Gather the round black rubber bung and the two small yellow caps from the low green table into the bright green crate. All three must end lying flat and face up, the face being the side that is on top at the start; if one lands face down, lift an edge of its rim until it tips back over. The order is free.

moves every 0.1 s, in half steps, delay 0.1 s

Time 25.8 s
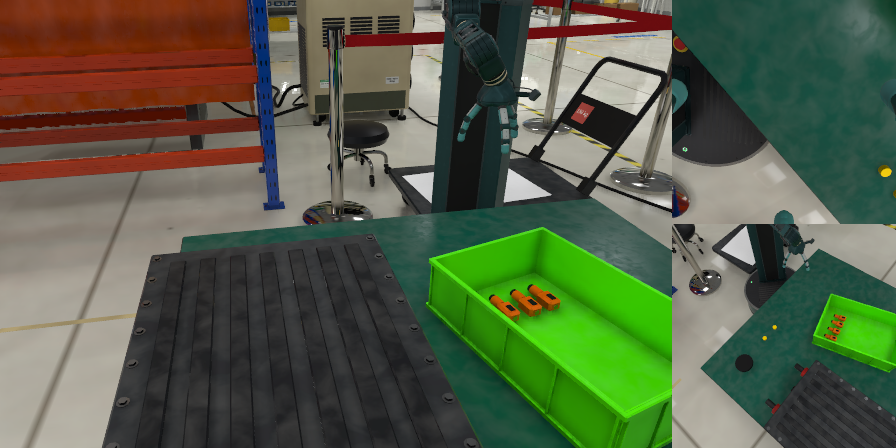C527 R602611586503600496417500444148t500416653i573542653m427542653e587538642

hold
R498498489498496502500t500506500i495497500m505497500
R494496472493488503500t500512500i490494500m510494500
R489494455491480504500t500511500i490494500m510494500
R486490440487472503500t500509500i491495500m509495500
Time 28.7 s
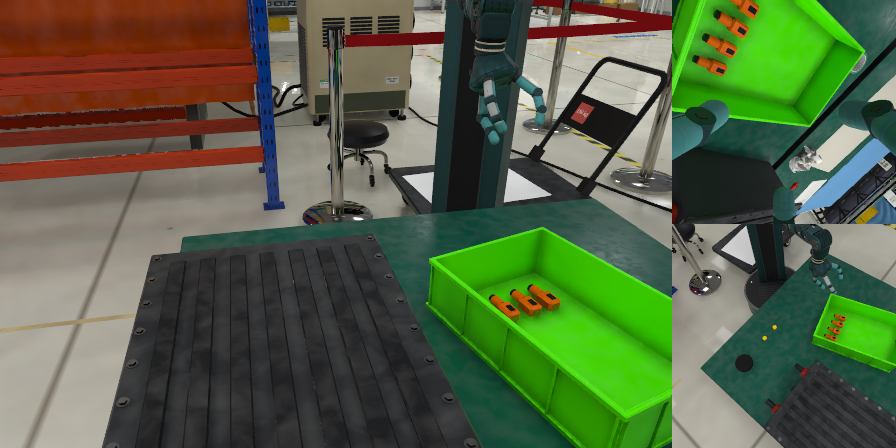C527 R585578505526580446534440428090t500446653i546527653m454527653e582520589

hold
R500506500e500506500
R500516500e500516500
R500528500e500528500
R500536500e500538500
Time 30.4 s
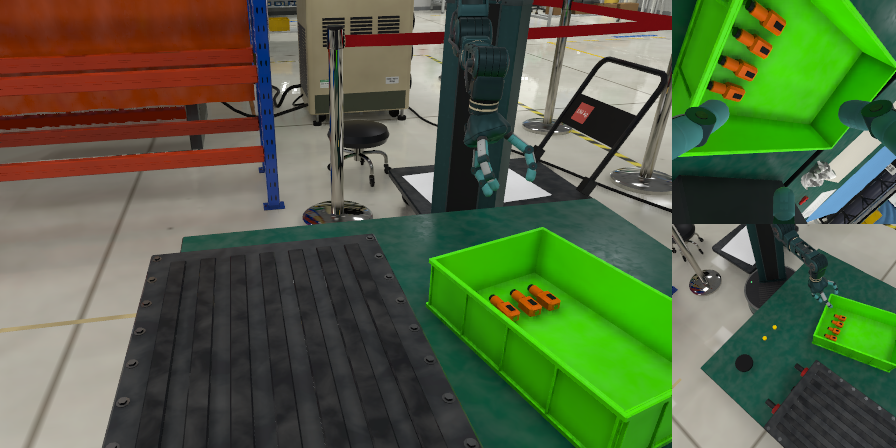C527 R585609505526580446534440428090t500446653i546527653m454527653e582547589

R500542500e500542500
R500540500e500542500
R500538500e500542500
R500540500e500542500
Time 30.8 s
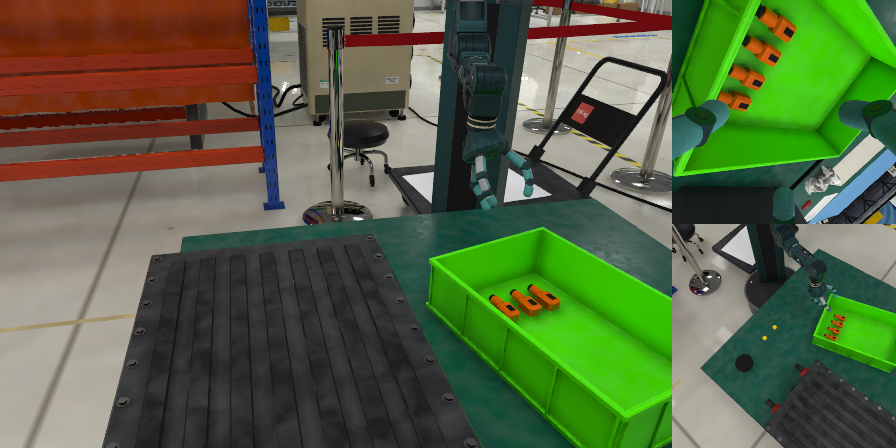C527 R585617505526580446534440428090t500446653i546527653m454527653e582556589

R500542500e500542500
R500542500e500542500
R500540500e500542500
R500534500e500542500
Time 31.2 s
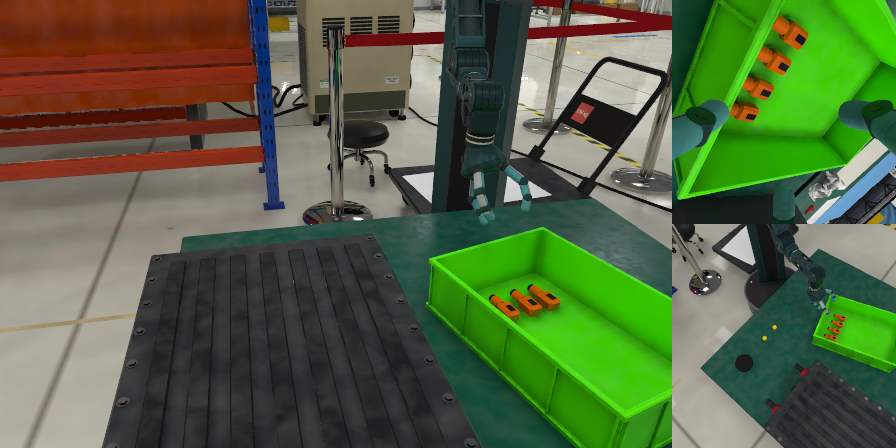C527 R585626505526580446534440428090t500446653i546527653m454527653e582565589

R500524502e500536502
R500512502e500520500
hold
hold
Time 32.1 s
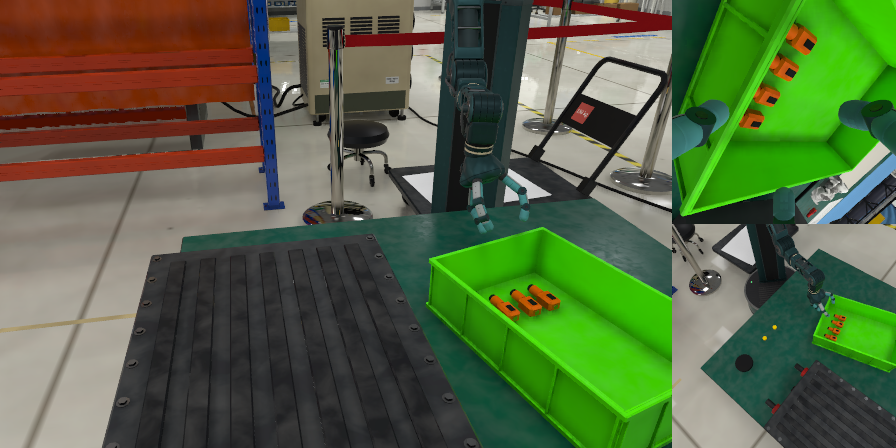C527 R585632505526580446534440428090t500446653i546527653m454527653e582572589

R503570495
R501568496
R500556500
R493538513
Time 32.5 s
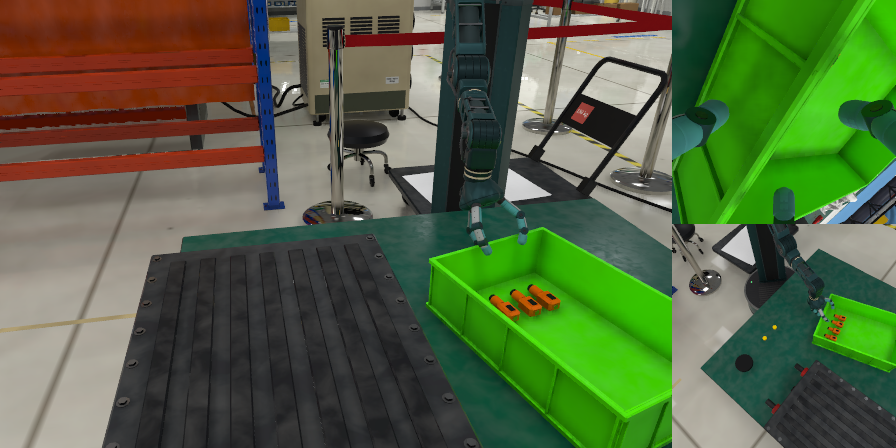C527 R585646504525580445533440428090t500446653i546527653m454527653e582568585

R489522524
R487508530
R487502530
R488500528
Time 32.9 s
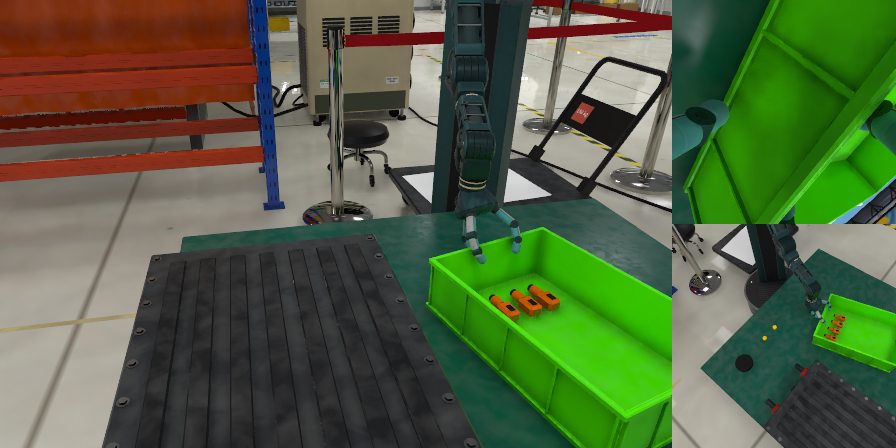C527 R584652508525580445534440428090t500446653i546527653m454527653e581570587

R487502530
R488502528
R488502526
R492502517
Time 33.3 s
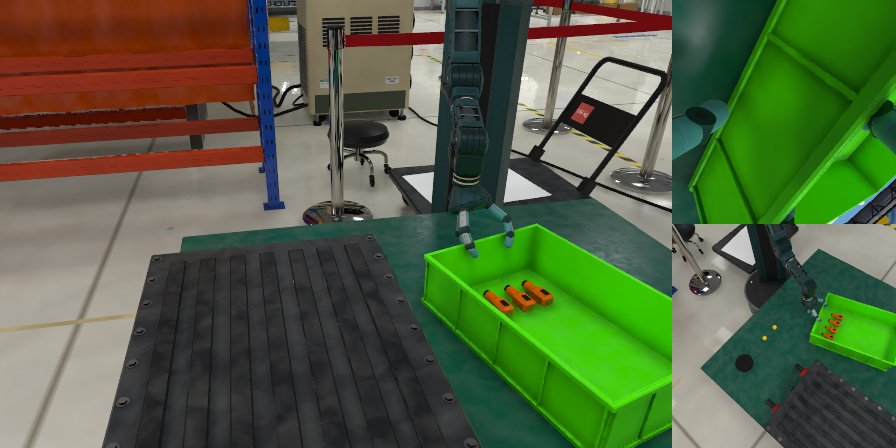C527 R581651513525580445534440428091t500446653i547527653m453527653e581576595

Ri499499500m501499500
hold
hold
R497502505t500505500i500500499m505497500
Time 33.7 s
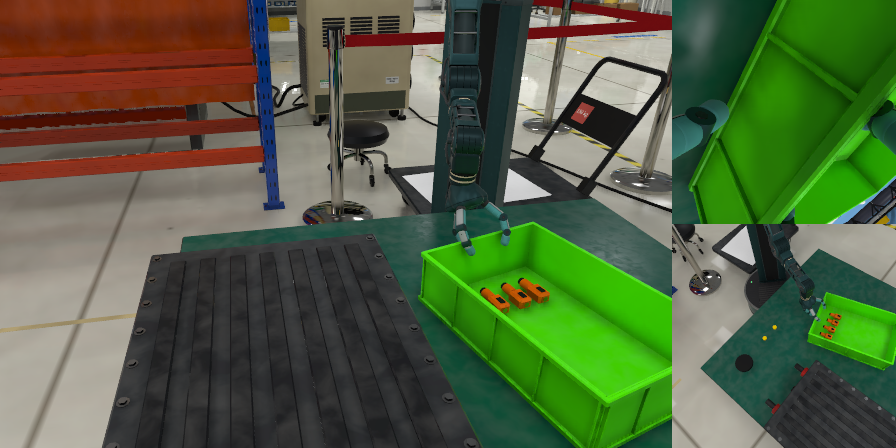C527 R580651515525580445534440428091t500446653i547527653m453527652e581577597

R496502511t500510500i501500500m510494500
R493502515t500512499m510494500
R495498513t500512499m502499500
R498484510t500512500m498501500
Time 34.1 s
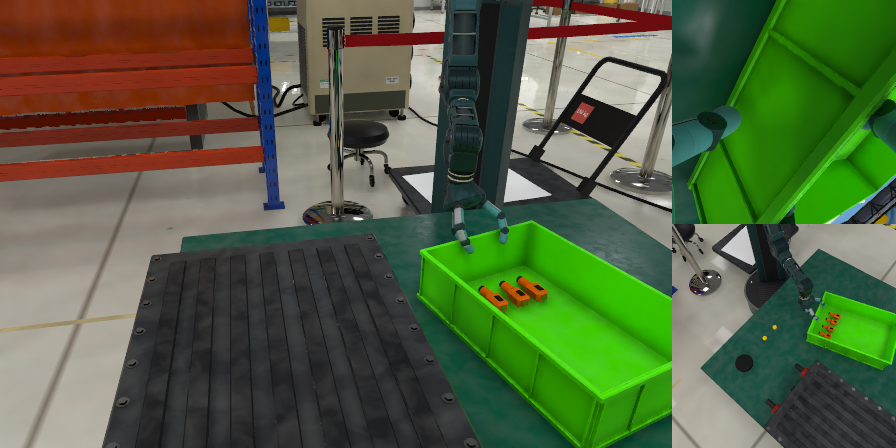C527 R579651517525580445534440428080t500457652i548527652m459524653e580578599

R499466506500502498500t500502500i494497500m505497499
R493438505501508496500t500511497i479488497m522487495
R486424509501514494500t500522491i464479489m536479487
R476436515500524492500t500500501i501500500m498501501
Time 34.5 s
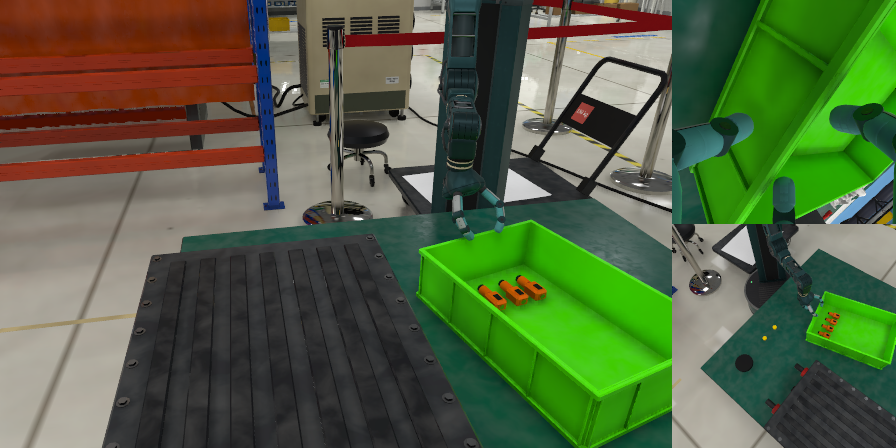C527 R578642519524580445530440426052t500469651i535520651m471517650e580580602

R470456518501530488500t500494503i508505503m490505504
R467474521501534486500i509505505m490506506
R467482521501534486500t500498501i498499501
R466488523501534488500
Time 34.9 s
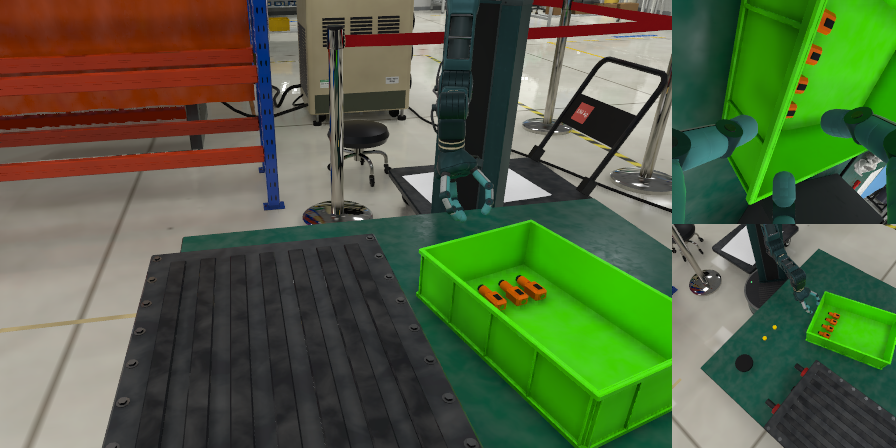C527 R571633523518578441508439421053t500469652i534519652m471517652e579582606

R467488521501536488500i496498500
R467488521499534487500t500503499i495497499m505497499
R466490523499534485500t500515495i482490493m518489492
R466490523499534485500t500499500i498499500m499500500
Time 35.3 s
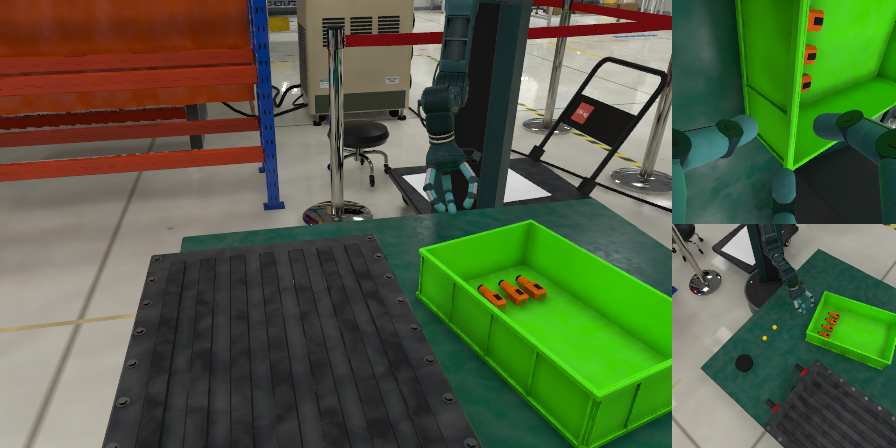C527 R564631527510577437482439423044t500470652i528516652m475515652e577584611

R466490523499534487500i503502502
R467490521497534487500
R467490521497534487500t500497501
R466490523497534487500
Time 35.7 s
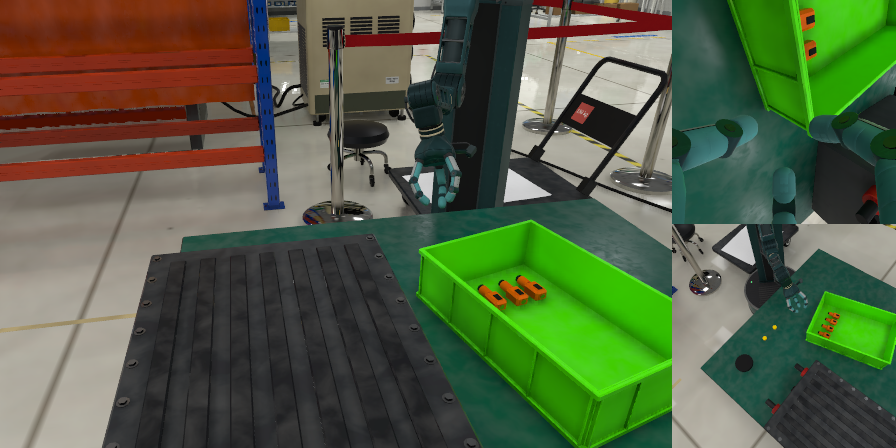C527 R557629532501576435457441431045t500469652i527515652m473515652e576586616

R466488523497534487500
R466488523495534487500
R467488521495534487500
R467490521495534487500
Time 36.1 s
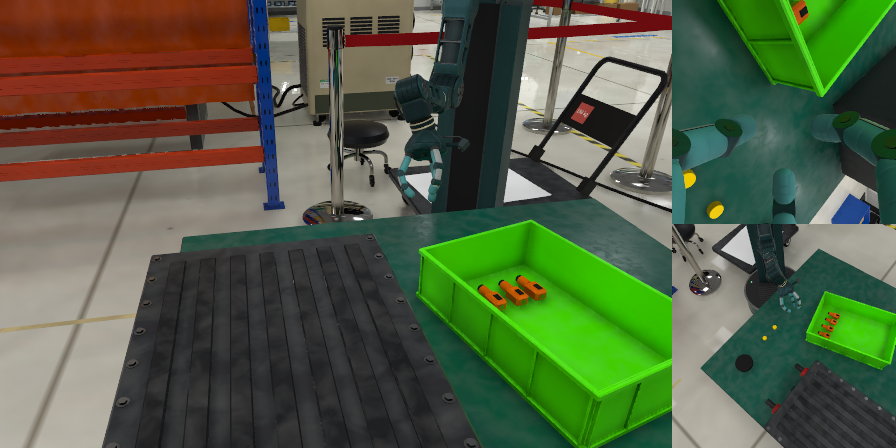C527 R549626537492574433436445447047t500468652i527516652m473516652e575587621

R467490521495534487500
R466490523495534487500
R466490523492534488500
R466490523492534488500
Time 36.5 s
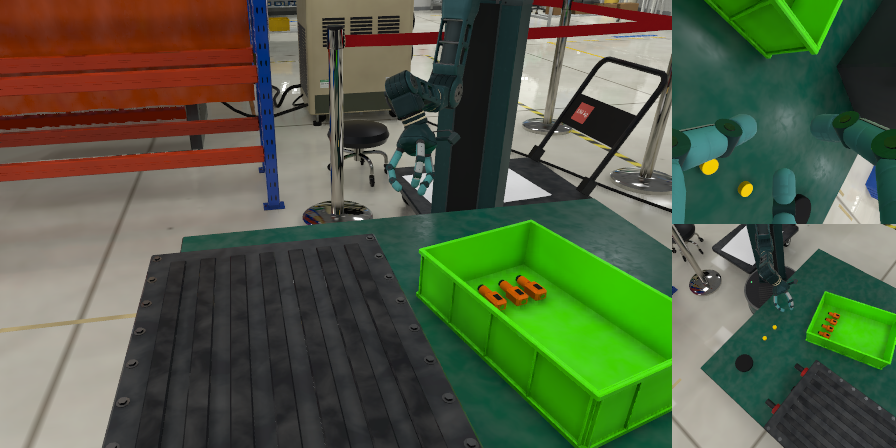C527 R542624542482573434419451467047t500468652i527516652m473516652e575588626

R466490523492534488500
R467488521492534488500
R467490521490534488500
R467490521490532490500
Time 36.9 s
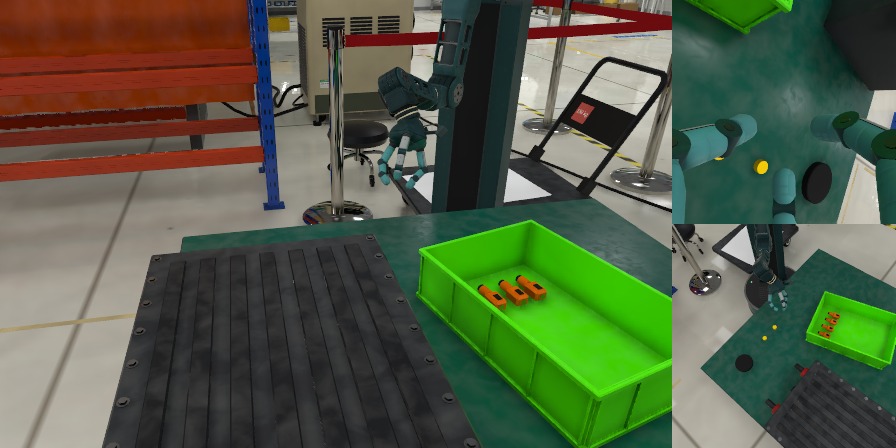C527 R534621547472571435410457491047t500468652i527516652m473516652e576589630

R469490520492530490500
R476492515493524492500
R483496511495518495500
R490498506
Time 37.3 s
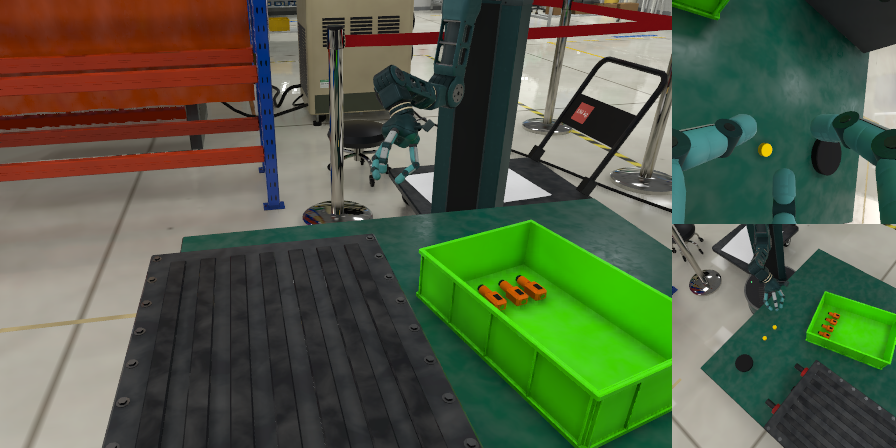C527 R528620551464570438408464512047t500468652i527516652m473516652e578590633

hold
R500500500500500500500
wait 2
R500506500e500508500
R500518500e500520500
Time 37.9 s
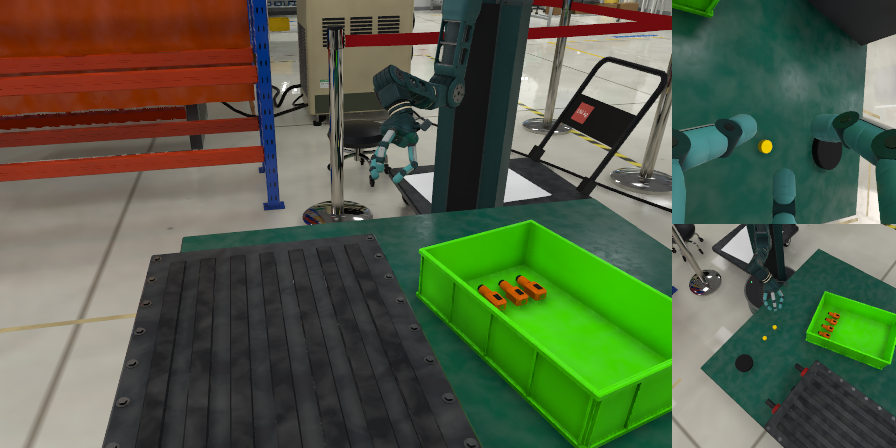C527 R527619551463570438408464515047t500468652i527516652m473516652e578590634

R500532500e500534500
R500542500e500542500
R500552500e502546502
R500554500e502544502
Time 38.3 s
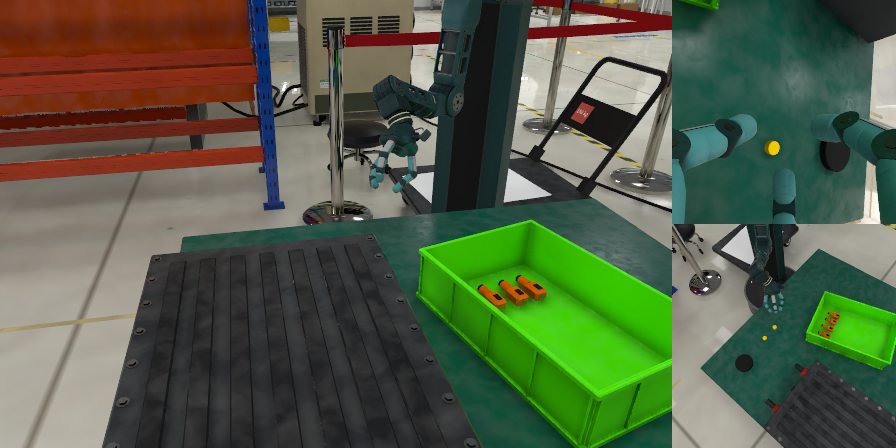C527 R527627551463570438408464514047t500468652i527516652m473516652e578596634

R500550500e502542502
R500540500e500540500
R500538500e500540500
R500540500e500542500
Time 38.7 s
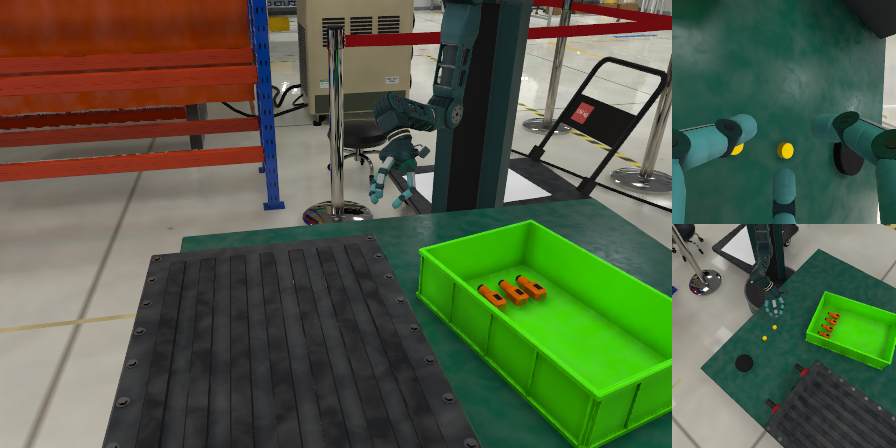C527 R527637551463570438408464515047t500468652i527516652m473516652e578605634

R500542500e500542500
R500540500e500542500
R500540500e500542500
R500540500e500542500
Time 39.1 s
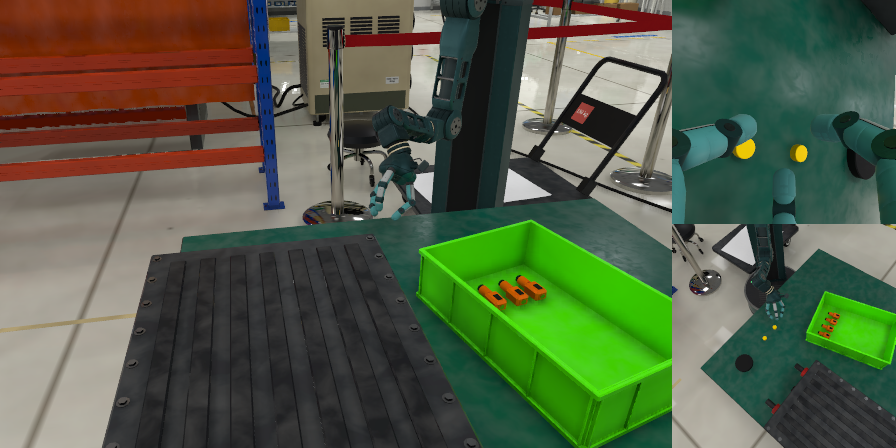C527 R527645551463570438408464515047t500468652i527516652m473516652e578614634

R500540500e500542500
R500540500e500542500
R500536500e498542500
R500524500e498536498
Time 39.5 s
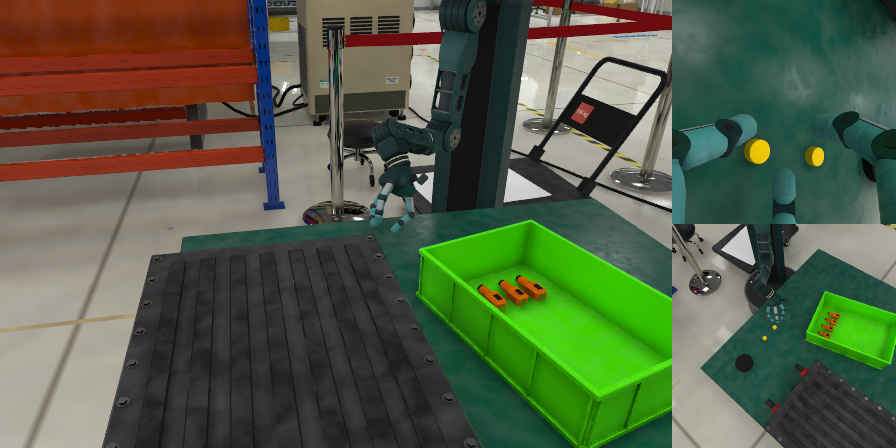C527 R527655551463570438408464514047t500468652i527516652m473516652e578623634

R500510500
hold
hold
hold
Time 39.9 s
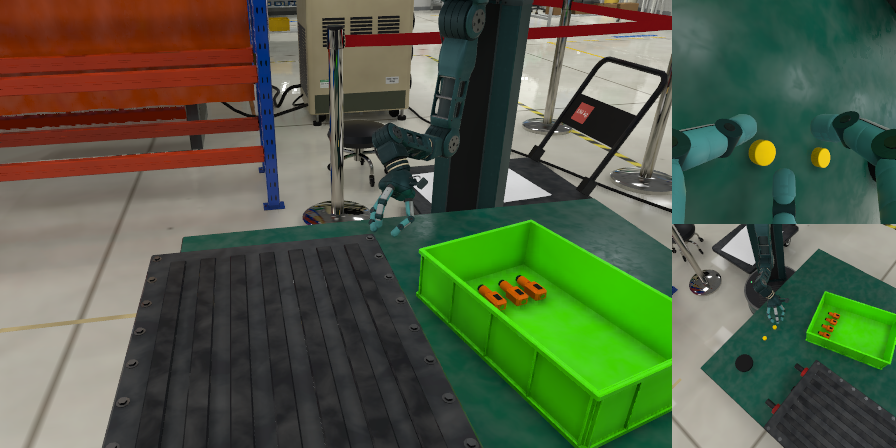C527 R527657551463570438408464515047t500468652i527516652m473516652e578627634

hold
R482512500
R463526500
R460540497
R469548500
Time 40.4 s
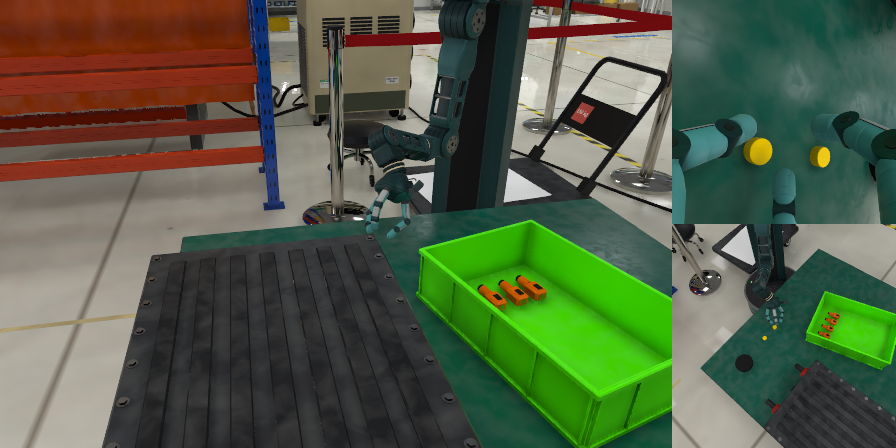C527 R524659551463570438408464514047t500468652i527516652m473516652e576627633

R484546501
R494538501
R500522500
hold
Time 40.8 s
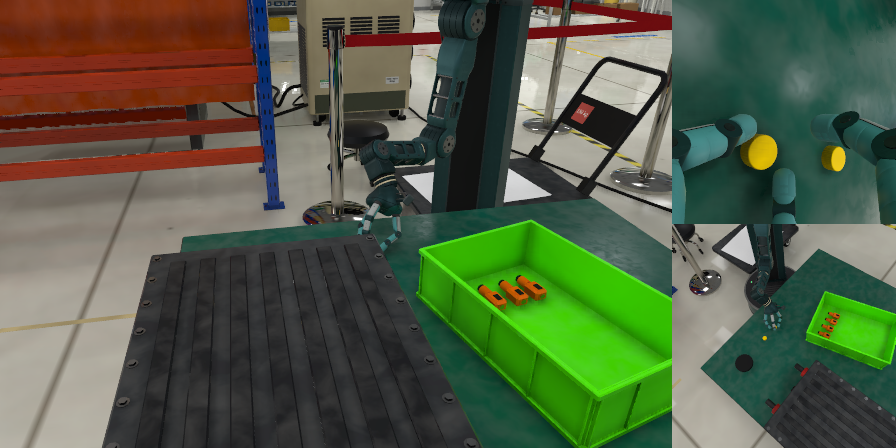C527 R519668551463570438408464514047t500468652i527516652m473516652e574627632

hold
R500504500t500504500i495497500m504498500
R500506500t500510500i490494500m509495500
R500506500t500511500i490494500m510494500
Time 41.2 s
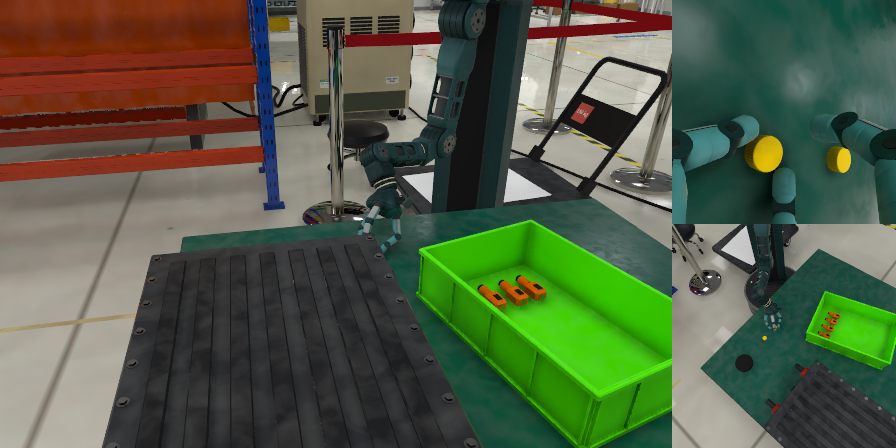C527 R520669551463570438408464515041t500472652i525514653m474515652e575627632

R500504500i496498500
Rt500499500i499499499m501499499
hold
hold
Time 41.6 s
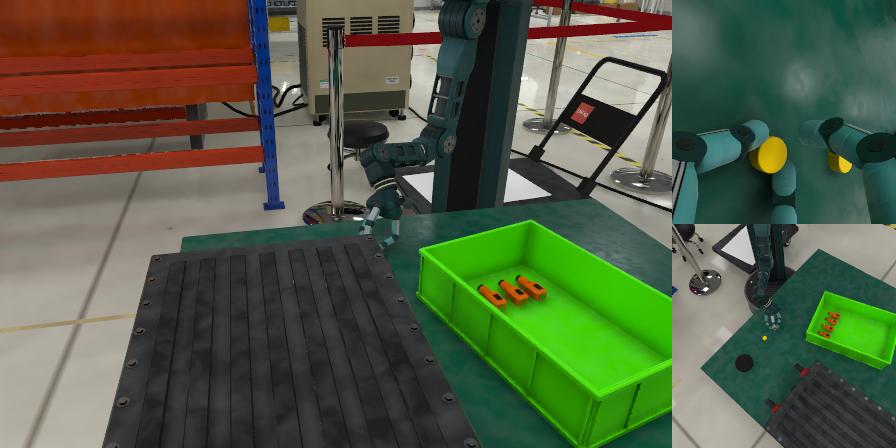C527 R520670551463569438408464515028t500478652i518510652m479512653e575627632

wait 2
R500500500
R500488500
R500472500
R500458500t500501500
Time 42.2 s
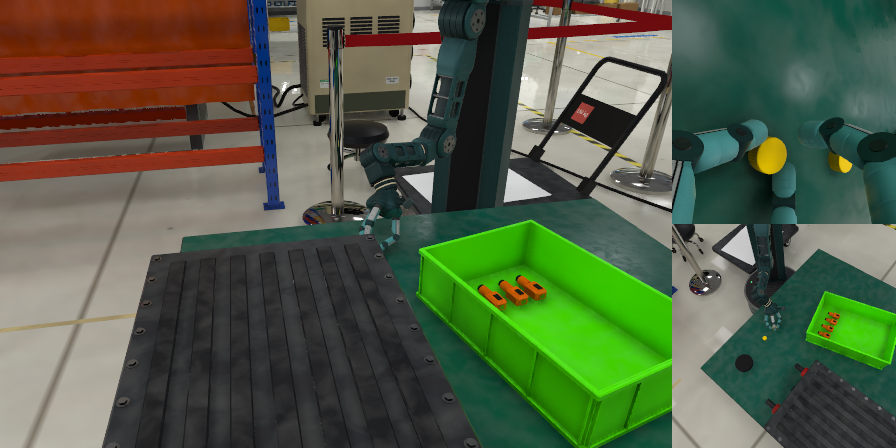C527 R520669551463570438408464514029t500476652i518510652m479512652e575627632

R500458500
R498472500
hold
Ri499500500
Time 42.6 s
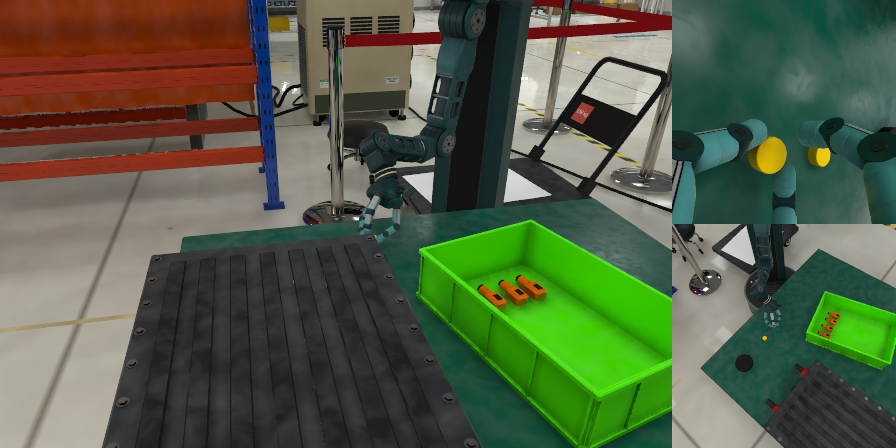C527 R520662551463570438408464514029t500476652i518510652m479512652e574626631

hold
R503498497
R512488482500498500500t500502499m501499500
R524474464m501499500
